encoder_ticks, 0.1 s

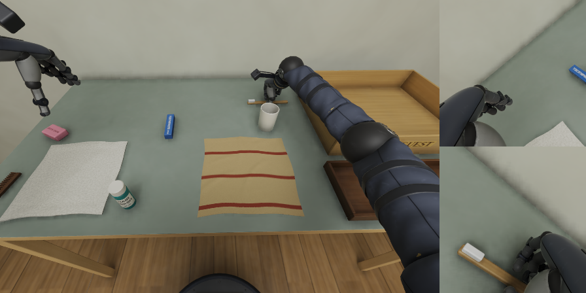R joints 74 16 -61 40 50 -59 20, 785 -198 5, 0 0 -100, 100 3 0, 11, tips 18 28 106, 18 65 108, 6 43 74, -10 40 66, -21 39 60. L joints 62 61 -20 112 68 -107 31, 495 358 235, 0 0 -100, -100 0 0, 96, tips 15 12 123, 21 -106 124, 4 -106 125, -13 -107 122, -28 -104 102. Torso joints 605. Base. Head 0 49. Camera 128 0 474, 66 0 -75, 0 -100 0
2895,2234,1357,2507,2612,1381,2280,11,18,28,106,18,65,108,6,43,74,-10,40,66,-21,39,60,2755,2737,1820,3328,2819,832,2397,96,15,12,123,21,-106,124,4,-106,125,-13,-107,122,-28,-104,102,605,0,0,2048,2048,2602

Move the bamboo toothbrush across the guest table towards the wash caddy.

2891,2228,1358,2493,2611,1392,2275,11,18,28,106,18,65,107,6,43,74,-10,40,65,-20,39,60,2755,2737,1820,3328,2820,833,2397,96,15,12,123,21,-106,124,4,-106,125,-13,-107,122,-28,-104,102,605,0,0,2048,2048,2602
